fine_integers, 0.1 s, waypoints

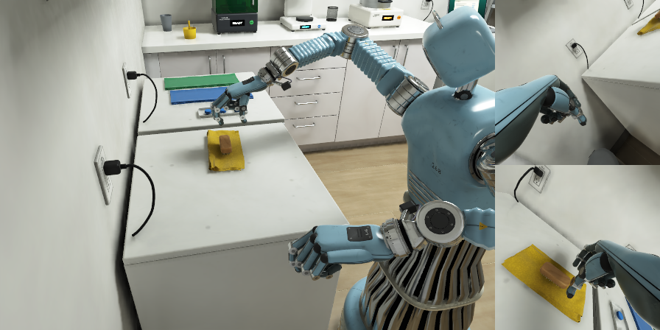R 599 -370 102, 5 0 -100, 100 -3 5, 59, tips 16 52 128, 25 127 128, 7 127 128, -9 62 70, -21 62 61. L 549 240 63, 16 -5 -99, -92 34 -17, 8, tips 17 -66 127, 16 -112 128, 6 -70 81, -9 -63 72, -20 -61 63. Camera 766 667 600, -17 -82 -54, -98 20 0
59928,-36997,10156,22229,21676,529,5893,1634,5153,12796,2529,12723,12760,702,12669,12769,-914,6214,6994,-2104,6179,6073,54913,24025,6306,-17317,24921,-2070,786,1706,-6623,12698,1618,-11168,12757,631,-6950,8107,-946,-6321,7159,-2031,-6060,6255

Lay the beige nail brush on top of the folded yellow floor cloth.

55311,-41062,14138,21713,21494,1301,5843,1627,5080,12771,2525,12809,12760,703,12648,12767,-916,6324,7140,-1974,6062,6250,54899,24122,6350,-17440,24833,-2064,725,1574,-6600,12681,1633,-11169,12725,644,-6942,8108,-958,-6331,7173,-1966,-6084,6218
